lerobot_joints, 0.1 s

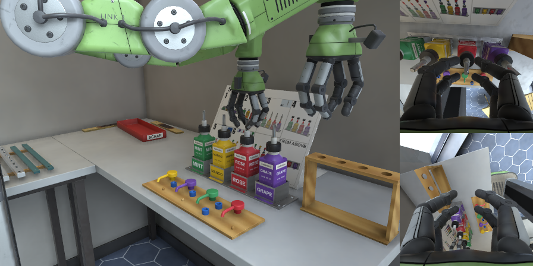R joints 20 -16 89 44 110 159 -84, 472 -339 1100, 0 0 -100, -100 10 0, 32, tips 18 -24 146, 18 24 146, -18 24 146, -18 -24 147. L joints -25 15 49 40 133 130 -102, 549 -21 1001, 0 1 -100, 17 -99 -1, 25, tips 19 21 145, 18 -19 145, -18 -19 145, -18 19 145. Torso joints 836. Base. Camera -41 -700 1220, 51 82 -27, 84 -54 -3
{"right_j1.pos": 19.8, "right_j2.pos": -16.2, "right_j3.pos": 89.0, "right_j4.pos": 44.2, "right_j5.pos": 110.0, "right_j6.pos": 159.3, "right_j7.pos": -84.2, "right_grip.pos": 25, "right_thumb_x.pos": 18.1, "right_thumb_y.pos": -23.7, "right_thumb_z.pos": 146.3, "right_index_x.pos": 18.4, "right_index_y.pos": 24.1, "right_index_z.pos": 146.1, "right_middle_x.pos": -18.4, "right_middle_y.pos": 23.6, "right_middle_z.pos": 146.1, "right_ring_x.pos": -18.4, "right_ring_y.pos": -23.6, "right_ring_z.pos": 146.9, "left_j1.pos": -25.2, "left_j2.pos": 15.0, "left_j3.pos": 48.9, "left_j4.pos": 39.6, "left_j5.pos": 132.5, "left_j6.pos": 130.3, "left_j7.pos": -102.4, "left_grip.pos": 20, "left_thumb_x.pos": 18.7, "left_thumb_y.pos": 21.3, "left_thumb_z.pos": 145.4, "left_index_x.pos": 18.4, "left_index_y.pos": -19.3, "left_index_z.pos": 144.9, "left_middle_x.pos": -18.4, "left_middle_y.pos": -19.4, "left_middle_z.pos": 144.9, "left_ring_x.pos": -18.4, "left_ring_y.pos": 18.7, "left_ring_z.pos": 145.1, "t1.pos": 836.5, "forward.pos": 0.0, "left.pos": 0.0, "turn_left.pos": 0.0}

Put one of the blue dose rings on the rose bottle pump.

{"right_j1.pos": 19.8, "right_j2.pos": -16.3, "right_j3.pos": 89.1, "right_j4.pos": 44.3, "right_j5.pos": 110.0, "right_j6.pos": 159.3, "right_j7.pos": -84.2, "right_grip.pos": 25, "right_thumb_x.pos": 18.1, "right_thumb_y.pos": -23.6, "right_thumb_z.pos": 146.3, "right_index_x.pos": 18.4, "right_index_y.pos": 24.7, "right_index_z.pos": 146.1, "right_middle_x.pos": -18.4, "right_middle_y.pos": 23.4, "right_middle_z.pos": 146.0, "right_ring_x.pos": -18.4, "right_ring_y.pos": -23.5, "right_ring_z.pos": 146.7, "left_j1.pos": -26.6, "left_j2.pos": 11.4, "left_j3.pos": 56.5, "left_j4.pos": 39.3, "left_j5.pos": 127.4, "left_j6.pos": 137.9, "left_j7.pos": -106.1, "left_grip.pos": 2, "left_thumb_x.pos": 18.7, "left_thumb_y.pos": 15.6, "left_thumb_z.pos": 144.4, "left_index_x.pos": 18.4, "left_index_y.pos": -12.2, "left_index_z.pos": 142.9, "left_middle_x.pos": -18.4, "left_middle_y.pos": -12.3, "left_middle_z.pos": 142.9, "left_ring_x.pos": -18.4, "left_ring_y.pos": 11.6, "left_ring_z.pos": 143.0, "t1.pos": 836.4, "forward.pos": 0.1, "left.pos": 0.1, "turn_left.pos": 0.0}
